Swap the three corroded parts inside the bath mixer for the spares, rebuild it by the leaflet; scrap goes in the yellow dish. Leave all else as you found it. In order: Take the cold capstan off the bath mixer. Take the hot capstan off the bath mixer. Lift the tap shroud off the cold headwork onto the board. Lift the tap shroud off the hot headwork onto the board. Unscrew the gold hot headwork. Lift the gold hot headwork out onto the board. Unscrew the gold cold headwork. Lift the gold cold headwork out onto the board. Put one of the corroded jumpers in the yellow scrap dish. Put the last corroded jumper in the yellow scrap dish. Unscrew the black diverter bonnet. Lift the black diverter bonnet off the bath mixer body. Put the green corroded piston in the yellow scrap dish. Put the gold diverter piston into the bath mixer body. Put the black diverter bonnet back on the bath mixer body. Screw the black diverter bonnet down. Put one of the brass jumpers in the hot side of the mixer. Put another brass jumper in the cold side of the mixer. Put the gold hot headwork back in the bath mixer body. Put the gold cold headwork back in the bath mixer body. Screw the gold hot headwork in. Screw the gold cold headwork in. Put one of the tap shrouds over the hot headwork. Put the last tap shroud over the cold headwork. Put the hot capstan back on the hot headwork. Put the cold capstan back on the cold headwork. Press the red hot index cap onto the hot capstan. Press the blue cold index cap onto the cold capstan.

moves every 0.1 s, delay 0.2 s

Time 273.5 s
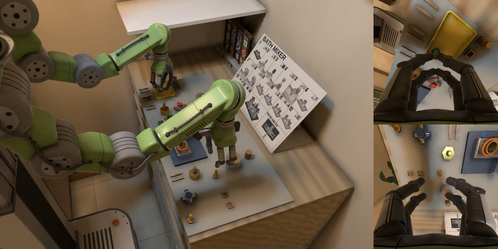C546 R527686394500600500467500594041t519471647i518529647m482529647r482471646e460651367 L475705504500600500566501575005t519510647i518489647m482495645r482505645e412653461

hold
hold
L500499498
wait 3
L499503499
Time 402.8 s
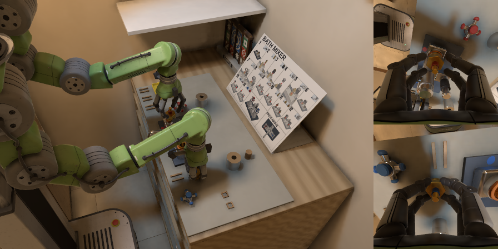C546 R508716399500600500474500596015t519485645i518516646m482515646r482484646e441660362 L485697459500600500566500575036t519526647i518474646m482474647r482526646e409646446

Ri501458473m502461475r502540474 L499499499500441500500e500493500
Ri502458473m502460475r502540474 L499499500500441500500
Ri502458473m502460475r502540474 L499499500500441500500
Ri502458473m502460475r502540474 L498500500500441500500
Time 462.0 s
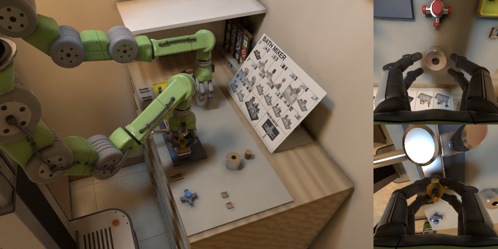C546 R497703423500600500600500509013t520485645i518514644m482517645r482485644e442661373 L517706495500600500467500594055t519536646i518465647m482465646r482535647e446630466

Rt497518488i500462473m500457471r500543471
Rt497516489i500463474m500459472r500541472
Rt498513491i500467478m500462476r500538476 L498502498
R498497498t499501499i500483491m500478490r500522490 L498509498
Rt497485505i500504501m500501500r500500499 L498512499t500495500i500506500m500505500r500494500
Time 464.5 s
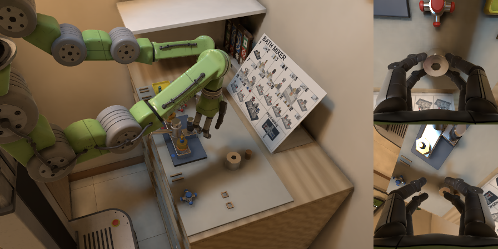C546 R524679416499600500541501591034t519475647i518525647m482525647r482475646e462634376 L518712495500600500467500594034t519525646i518475646m482476646r482525646e447631467

R533517491501460498500 L498499499500501500500
R522523493501473498500t500495500i500505500m500505500r500495500
R511529496500485498500t500490500i500510500m500510500r500490500
R503532498500494499500
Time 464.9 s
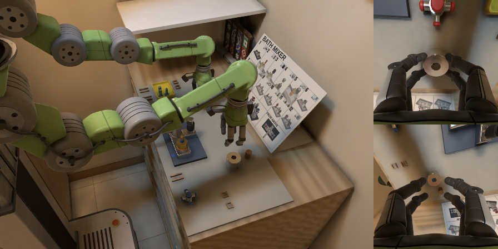C546 R541686411499600500476500597035t519475647i518525647m482526647r482475646e473630377 L518712495500600500468500595034t519525646i518475646m482476646r482525646e447631467

R500532500
R500529500r500497500
R500523500501500498500
R500516500
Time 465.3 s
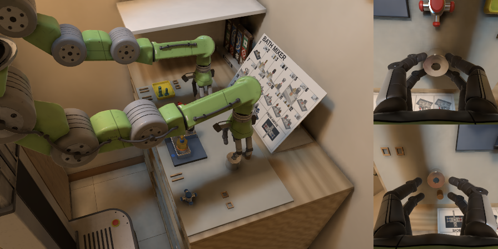C546 R543699411499600499467500594053t519465647i518535647m482535647r482466646e474634377 L518712495500600500468500595034t519525646i518475646m482476646r482525646e447631467

R500509500
hold
hold
R498499499500500500500
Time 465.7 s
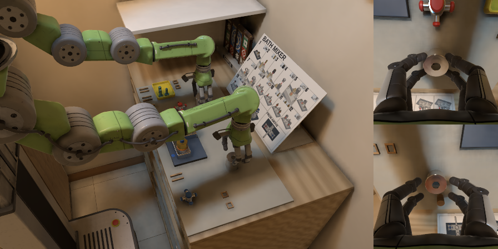C546 R544706411500600500467500594054t519465647i518535647m482535646r482465647e474635377 L518712495500600500468500595034t519525646i518475646m482476646r482525646e447631467

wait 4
R498499499
hold
hold
hold
R498502499e503491501 L498495499e502491500
R497505499e503493501 L497490498
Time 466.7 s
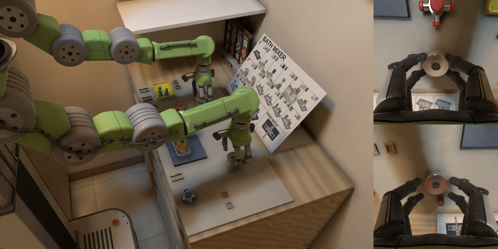C546 R544706411500600500467500594054t519465647i518535647m482535646r482465647e474635377 L517712495500600500468500595034t519525646i518475646m482476646r482525646e447631467

R497509499 L496481496
R497514498t500503500i500497500m500497500r500503500 L493475493
R498510499t500509500i500492500m500492500r500508500 L490467489t499490497i501517494m501514495r501483494
R499505499t500502500i500497500m500498500r500502500 L484466483t499489496i501519493m501517494r501481493
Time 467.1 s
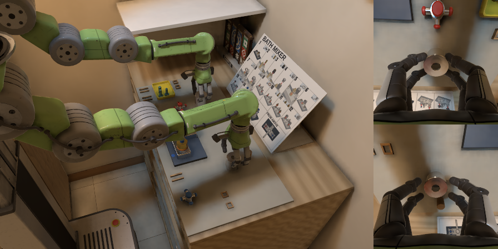C546 R543711411500600500467500594051t519467647i518534647m482534647r482466647e474635377 L516703493500600500468500595034t519525646i518475646m482476646r482525646e444629465

R499501499t500508498i500489498m500489498r500511498 L478469476t499487496i501522492m501519494r501478492
Rt500505500i500496500m500496500r500504500 L473473470i501521492m501518494r501479492
Rt500505500i500495500m500496500r500504500 L469477465i501521492m501518494r501479492
Rt500502500i500497500m500497500r500503500 L467479463i501521492m501518494r501479492
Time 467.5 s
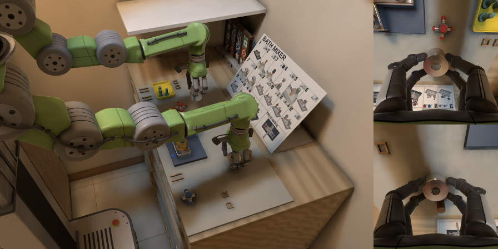C546 R544712411500600500467500594037t519474647i518527646m482527646r482473646e475635377 L507691482501600500468500595033t519525646i518476646m482476645r482524645e434631459

R498499499t500508497i500487496m500487496r500513496 L465481462
Rt500514495i500479493m500479493r500521493 L466483463i501521493m501518494r501479493
Rt500515495i500477492m500477492r500522492 L468485465e473501485
Ri500479493m500479493 L472488469i501521493m501518494r501479493e478505488
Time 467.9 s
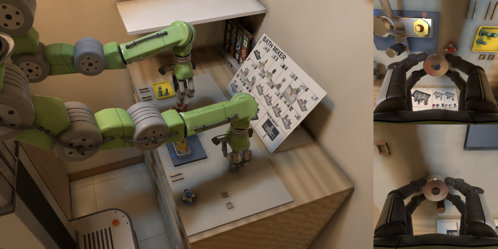C546 R543712411500600500467500594032t519476646i518524646m482525646r482475646e475635377 L493684467501600500468500595033t519525646i518476646m482476645r482524645e419632450

Re501499501 L479492477i501521493m501518494r501479493e486508492
Re502497501 L487496485i501521493m501518494r501479493e493507496
L493500492i501521493m501518494r501479493
L497502497i501521493m501518494r501479493
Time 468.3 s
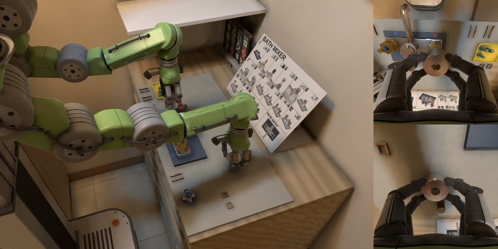C546 R543712411500600500467500594032t519476646i518524646m482524645r482475646e475635377 L485681458501600500468500595033t519525646i518476646m482476645r482524645e410635446

L499502499i501521492m501518494r501479492
L499501499i501521492m501518494r501479492
L499500499i501521493m501518494r501479493
Li501521493m501518494r501479493
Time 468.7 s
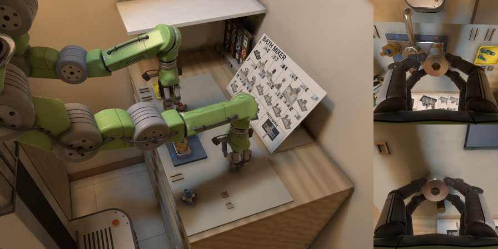C546 R543712411500600500467500594032t519476646i518524646m482524645r482475646e475635377 L485682458500600500468500595033t519525646i518476646m482476645r482524645e410635446

L499500500i501521493m501518494r501479493
Li501521492m501518494r501479492
L499499500i501521492m501518494r501479492
Li501521492m501518494r501479492
R498498499 Li501521493m501518494r501479493
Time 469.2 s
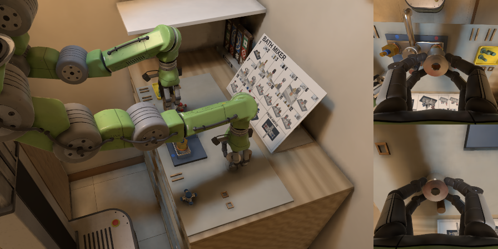C546 R543712411500600500467500594032t519476646i518524646m482524645r482475646e475635377 L485682458500600500468500595033t519525646i518476646m482476645r482524645e410636446

R498494499 L499502500i501521493m502518494r501479493
R497488500 L499507500i502521492m502518494r501479492
R495479501 L499514500i502521492m502518494r502479492
R490471501 L499520500i502521492m502518494r502479492
R481466503 L499523500i502521492m502518494r502479492
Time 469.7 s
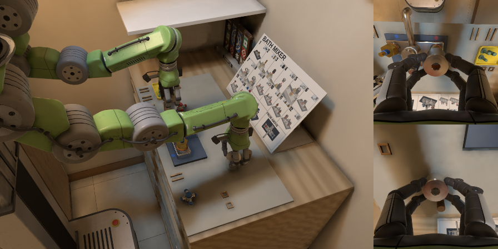C546 R543708411500600500467500594032t520476646i518524646m482524645r482475646e473635377 L485685458500600500468500595033t519525646i518476646m482476645r482524645e410637446

R471466506 L498524500501499499500i502521492m502518494r502479492
R461469509 L498524500i502521492m502518494r502479492
R454473511 L498523499i502521493m502518494r502479493
R449477512 L499516499i502521493m502518494r502479493
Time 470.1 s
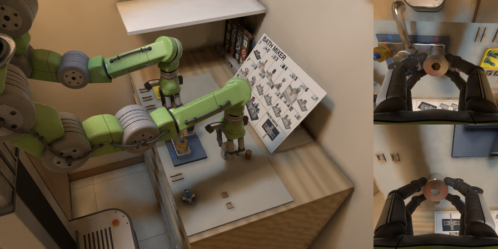C546 R534695413501600501467500594031t520476646i518524646m482524645r482475646e463637375 L485695458500600500467500594033t519525646i518476646m482476645r482524645e409642446

R447480513 L499509500i502521492m502518494r502479492
R448483512 L499504500i502521492m502518494r502479492
R450485512 L499501499500500500500i502521492m502518494r502479492
R459488510 Li502521492m502518494r502479492
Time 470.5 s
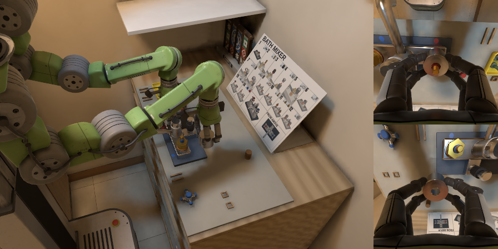C546 R513685418501600501467500594031t520476646i518524646m482524645r482475646e449639373 L485702458500600500467500594033t519525646i518476646m482476645r482524645e409645446

R471493507 Li502521493m502518494r502479493
R483498504t498513496i501480493m501481494r501521493 Li502521493m502518494r502479493
R492502501 Li502521492m502518494r502479492
R498502500i501480493m501481493r501521493 Li502521492m502518494r502479492
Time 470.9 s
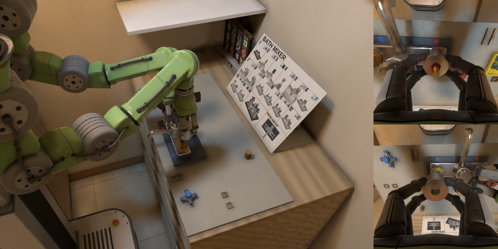C546 R498681422501600500467500594031t520476646i518524646m482524645r482475646e442639372 L485702458500600500467500594033t519525646i518476646m482476645r482524645e409644446

R499502500i501480493m501481493r501520493 Li502521492m502518494r502479492
Ri501480493m501481493r501520493 Li502521492m502518494r502479492
R499500499i501480493m501481493r501520493 Li502521492m502518494r502479492
R499500499i501480493m501481493r501520493 Li502521492m502518494r502479492
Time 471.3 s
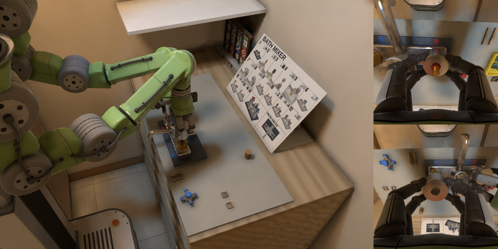C546 R497682422500600500467500594031t519476646i518524646m482524645r482475646e442640372 L485702458500600500467500594033t519525646i518476645m482477645r482524645e409644446

Ri501480493m501481493r501520493 Li502521492m502518494r502479492
Ri501480493m501481493r501520493 Li502521492m502518494r502479492
Ri501480493m501481494r501520493 Li502521492m502518494r502479492
Ri501480493m501481494r501520493 Li502521492m502518494r502479492
Ri501480493m501481493r501520493 Li502521492m502518494r502479492
Ri501480493m501481493r501520493 L499500500i502521492m502518494r502479492
Ri501480493m501481493r501520493 Li502521492m502518494r502479492
Ri501480493m501481493r501520493 Li502521492m502518494r502479492
Ri501480493m501481494r501520493 Li502521492m502518494r502479492
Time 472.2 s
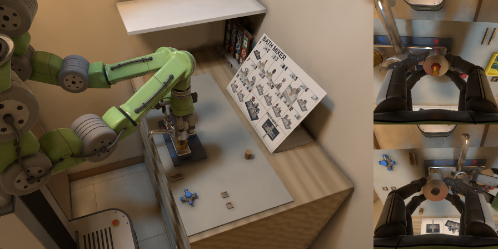C546 R497683422500600500467500594031t519476646i518524646m482524645r482475646e442640372 L485702458500600500467500594033t519525646i518476645m482476645r482524645e409644446

Rt499513495i501480493m501481494r501520493 Li502521492m502518494r502479492
Ri501480493m501481493r501520493 Li502521492m502518494r502479492
R499501500i501480493m501481493r501520493 Lt499494498i501511497m501509497r501489497
R499504500500501500500i501480493m501480494r501521493 Lt500501500i500501500m500501500r500499500
R500509500i501480493m501480494r501521493 Li500499500m500499500r500501500
R500517500i501480493m501480494r501521493 Lt500501500i500499500m500499500r500501500
R499523499i501480493m501480493r501521493 Lt500502500i500498500m500498500r500502500
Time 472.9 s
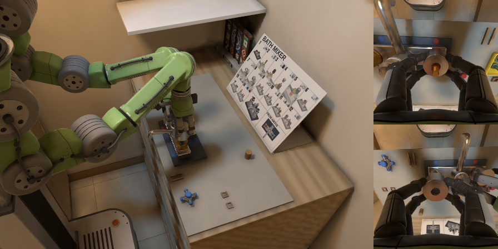C546 R497685422500600500468500595031t519476646i518524646m482524646r482475646e442641372 L485702458500600500467500594036t519526646i518474646m482475646r482526646e409644446

R499524499i501480493m501480493r501521493 Lt500503500i500498500m500498500r500502500
R499524499i501480493m501480493r501521493 L499497500t500508500i500492500m500491500r500509500
R499524499i501480493m501480493r501521493 L499492500t499508501i500491501m500490501r500509501
R498520499i501480493m501480493r501520493 L499485499t499505501i500493501m500493501r500506501
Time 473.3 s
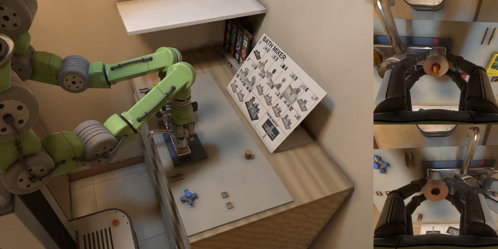C546 R497695422500600500468500595031t519476646i518524646m482524646r482475646e441647372 L485702458500600500467500594043t519530646i518471646m482471646r482529646e409644446

R498513499i501480493m501480493r501520493 L499477499i500497500
R499506500i501480493m501480493r501521493 L500469499
R499502499i501480493m501480493r501521493 L499464499
Ri501480493m501480493r501520493 L500462501500499500500t500495500i500505500m500505500r500495500
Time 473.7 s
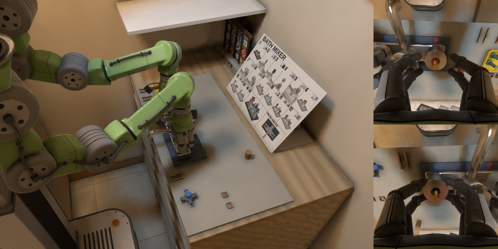C546 R497702423500600500468500595031t519476646i518524646m482524646r482475646e440650371 L485692458500600500467500594055t518535647i518464646m482464647r482535647e410641446

Ri501480493m502480493r502520493 L501462505500496500500e508481503
Ri502480493m502480493r502521493 L505467513500490501500t500495500m500505500r500495500e514486506
Ri502480493m502480493r502521493 L509475523500482501500t500495500i500505500m500505500r500495500e520488510
Ri502480493m502480493r502520493 L513488534500474500500t500499500i500501500m500501500r500499500e521489514
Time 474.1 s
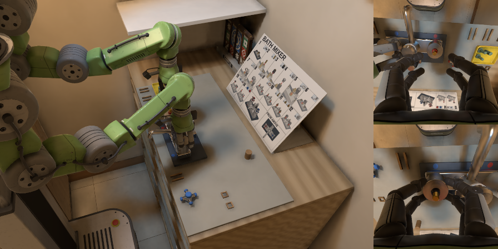C546 R497702422500600500468500595031t519476646i518524646m482524646r482475646e440649371 L486677461500600500460500592046t518531647i518468646m482469647r482531647e413633447

Ri502480493m502480493r502520493 L516502544500468500500t500495499i500507499m500507498r500492498e522490519
Ri502480493m502480493r502520493 L515515546500467500500t500499500i500502500m500502500r500498500e520496520
Ri502480493m502480493r502521493 L512523543500470499500t500496499i500505499m500506499r500494499
Ri502480493m502480493r502521493 L508529534501476499500t500501501i500500501m500499501r500502501
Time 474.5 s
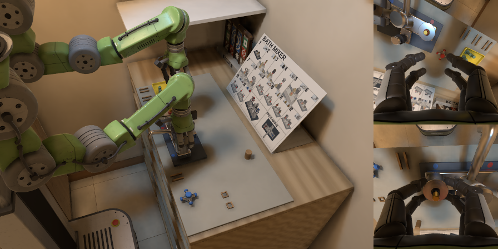C546 R497702422500600500468500595031t519476646i518524646m482524646r482475645e440649371 L493677478499600499426500567037t518526646i518473646m482474646r482525646e421629454

Ri502480493m502480493r502521493 L504533523501483499500t500501500
Ri502480493m502480493r502521493 L501535512501491499500
Ri502480493m502480493r502521493 L500535505501496499500r500501500
Ri502480493m502480493r502521493 L500535501
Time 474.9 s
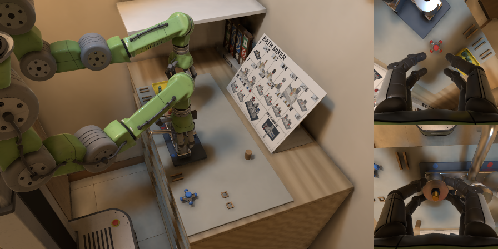C546 R497702423500600500468500595031t519476646i518524646m482524646r482475646e440649371 L495691489499600499411500545038t518527646i518473647m482473647r482527647e425633459

Ri502480493m502480493r502520493 L499532500
Ri502480493m502480493r502520493 L499528499501500499500
Ri502480493m502480493r502521493 L500522499
Ri502480493m502480493r502521493 L500515500
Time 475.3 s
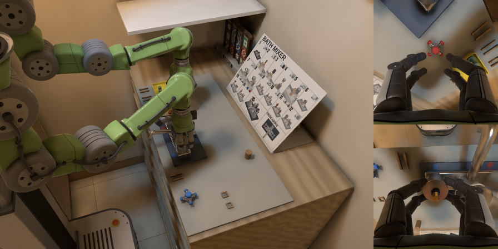C546 R497702422500600500468500595031t519476646i518524646m482524646r482475645e440649371 L496706490499600499410499543038t518527646i518473647m482473647r482527647e425639460

Ri502480493m502480493r502521493 L499507500
Ri502480493m502480493r502520493 L500502500
Ri502480493m502480493r502520493
Ri502480493m502480493r502521493 L499500499
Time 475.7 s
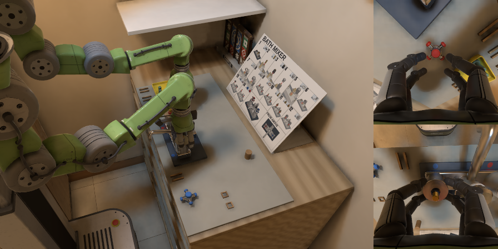C546 R497702422500600500468500595031t519476646i518524646m482524646r482475646e440649371 L496709490499600500410500543038t518527646i518473647m482473647r482527647e425640460

Ri502480493m502480493r502521493
Ri502480493m502480493r502521493 L499499499
Ri502480493m502480493r502520493
Ri502480493m502480493r502520493
R500500499i502480493m502480493r502521493 L499498499
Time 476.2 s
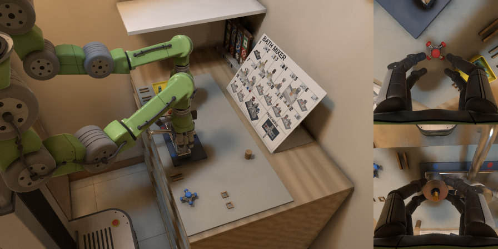C546 R497702422500600500468500595031t519476646i518524646m482524646r482475645e440649371 L496709490500600500410500543038t518527646i518473647m482473647r482527647e425640460

Ri502480493m502480493r502521493
Ri502480493m502480493r502520493
Ri502480493m502480493r502520493
Ri502480493m502480493r502520493
Rt499510497i501484495m501485495r501516495
Rt500503499i500495499m500495499r500505499 L500502499
R500499499t500499500i500501500m500501500r500499500 L500506499
Rt500499500i500501500m500501500r500499500 L500512499
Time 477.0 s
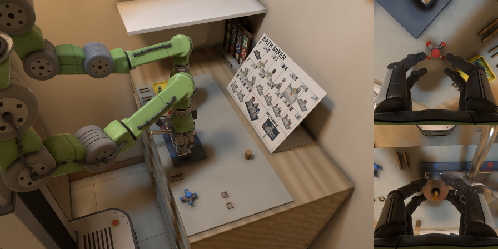C546 R497702422500600500468500595032t519476646i518524646m482525646r482475646e440649371 L496709490500600500410500543038t518527646i518473647m482473647r482527647e425640460

Rt500498500i500502500m500502500r500499500 L499515499t500498500i500503500m500503500r500497500
Rt500498500i500502500m500502500r500498500 L499513498t500492500i500509500m500509500r500491500
R499499499t499494500i500506500m500506500r500494500 L499508499t500489500i500513500m500512500r500488500
R499495499t499491500i500509500m500509500r500490500 Lt500489500i500511500m500512500r500489500
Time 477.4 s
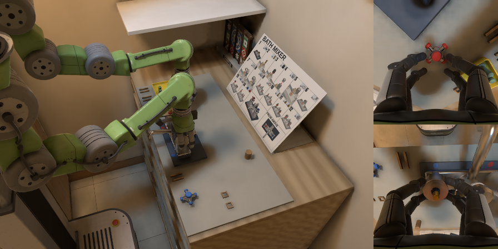C546 R497702422500600500468500595038t519473646i518527646m482527646r482473646e440649371 L496715490499600500410500543032t518524646i518476647m482476647r482524647e426642460

R499489500r500493500 Lt500499499i500503498m500503498r500497498
R499481500m500504501r500496501 Lt500494496i500512494m500509495r500492495
R499474499t500499501 L499500499t500487494i500521490m500516492r500484492
R499467498i500500501 Lt500484494i500523490m500517492r500483492
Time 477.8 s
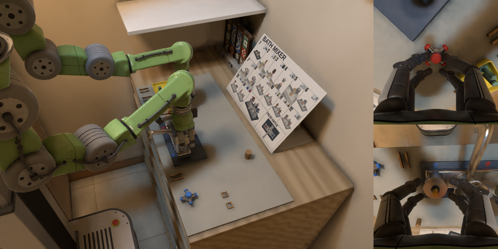C546 R497697423500600500468500595054t518465646i518535646m482535646r482464646e441648371 L496716490499600500410500543022t518520646i518482646m482487645r482514645e426642460

R500464496500501500500t500502501i500498501m500497500r500503500 Lt500483493i500523490m500513494r500486494
R501465489500505500500t500505500i500495501m500495500r500505500 Lt500485495i500520492m500508497r500492497
R503471481500510500500t500505500i500495500m500495500r500505500 Lt500491497i500512496m500501500r500499500
R506481469500515501500t500506500i500494500m500495500r500505500 Lt500493498i500510497m500499501r500502501
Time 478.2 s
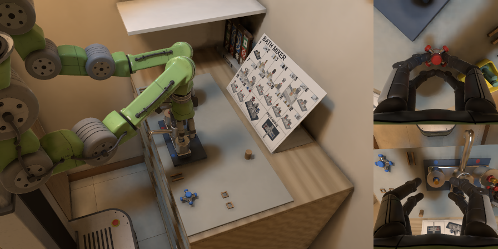C546 R498683421501600500471500596051t518466647i518534647m482534647r482466647e441641371 L496716490500600500410500543019t518518646i518483646m482494642r482506642e426643460

R508492458499520501500t500505500i500495500m500495500r500505500e496491482 Lr500501501e502501501
R509502449499524500500t500505499i500493499m500493499r500507499
R510509445499525500500t500501500i500498500m500498500r500502500
R510514443499525500500r500501500
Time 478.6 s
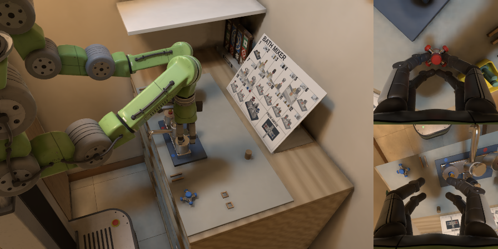C546 R501679405500600500498500600038t518473647i518527647m482527647r482472647e439639364 L496716490500600500410500543020t518519646i518482646m482493643r482508643e426643460

R509516445499525500500i500501500m500501500
R507520452500522500500
R506525461499517500500
R504529473499511500500
